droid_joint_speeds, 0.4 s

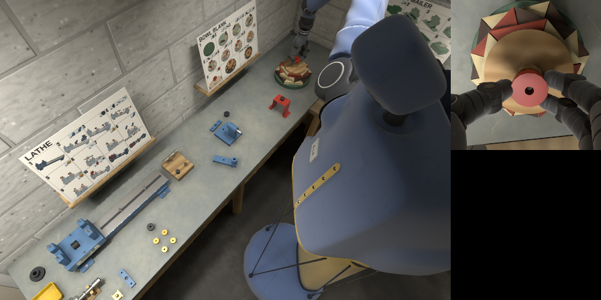R joints 38 118 -103 92 -28 20 -149, 53 -1002 996, 0 0 -100, -74 -67 0, 31, tips 0 -25 175, 15 30 178, -15 27 177. Torso joints 913. Base. Camera 370 380 2106, 4 -53 -84, -100 -8 0

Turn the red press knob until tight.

[0.14, 0.01, -0.03, -0.01, -0.12, -0.04, 0.56, 0.90, 0.000, -0.005, 0.003, 0.000, 0.005, 0.003, 0.000, 0.002, 0.000, -0.001, 0.000, 0.000, 0.000]
